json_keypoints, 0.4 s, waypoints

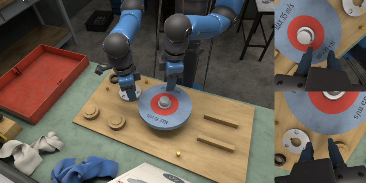R 522 -45 968, -4 8 -100, 86 51 1, 36. L 454 75 999, 5 -7 -100, -86 -51 0, 36. Base. Camera 912 224 1526, -55 -35 -76, -43 90 -10
{"right": {"points": [526.8, -54.6, 1087.2, 498.2, -59.6, 967.5, 546.4, -31.1, 967.8]}, "left": {"points": [448.6, 83.8, 1118.8, 430.1, 61.0, 999.1, 478.4, 89.5, 999.3]}, "base": [0.0, 0.0, 0.000]}

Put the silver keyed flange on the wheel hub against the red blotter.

{"right": {"points": [494.9, -149.2, 1050.8, 464.0, -150.1, 931.5, 513.5, -123.9, 931.7]}, "left": {"points": [419.6, -15.0, 1109.5, 401.0, -39.7, 990.2, 450.6, -13.7, 990.2]}, "base": [-0.2, -0.2, 0.000]}
